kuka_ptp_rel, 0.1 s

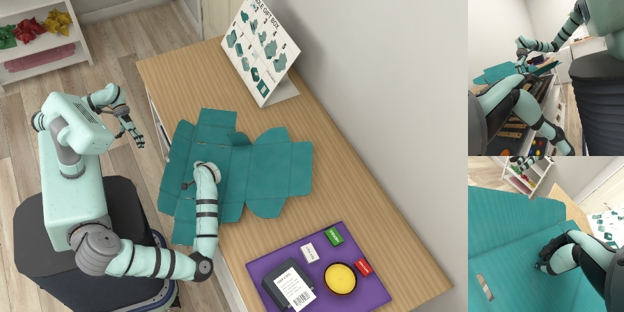R joints 63 28 -49 104 95 -85 16, 426 51 855, -6 1 -100, 11 99 1, 9, tips 13 29 104, 18 50 105, 3 50 105. L joints -28 37 30 134 145 -103 -6, 202 271 863, -24 -55 -80, -59 74 -32, 81, tips 14 31 89, 18 -110 90, 3 -111 91. Torso joints 193. Base. Camera 313 -709 2202, 17 51 -84, 95 -30 1

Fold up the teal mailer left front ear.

R: GRIP(9.3)
L: SET_thumb({thumb_x 26.7, thumb_y -27.8, thumb_z -0.8})
L: SET_index({index_x 1.0, index_y -3.0, index_z -2.0})
L: SET_middle({middle_x 0.0, middle_y -4.0, middle_z 1.0})
